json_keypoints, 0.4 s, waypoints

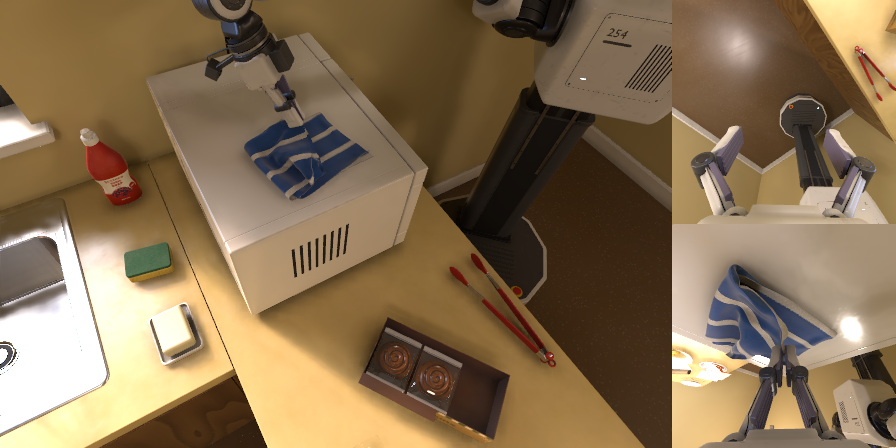R 517 -618 344, 0 44 -90, -100 -7 -4, 3. L 564 247 400, 0 0 -100, 0 -100 0, 96. Camera 1034 -418 844, -54 -12 -84, -27 96 4
{"right": {"points": [516.9, -671.5, 451.3, 528.0, -617.6, 344.0, 505.5, -619.3, 343.2]}, "left": {"points": [564.4, 247.0, 520.2, 564.0, 189.1, 400.1, 564.0, 305.1, 400.2]}}

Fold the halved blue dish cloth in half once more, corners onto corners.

{"right": {"points": [491.1, -662.4, 445.9, 500.3, -606.3, 339.6, 477.5, -607.2, 339.6]}, "left": {"points": [563.5, 247.3, 520.4, 563.4, 189.3, 400.4, 563.4, 305.3, 400.4]}}
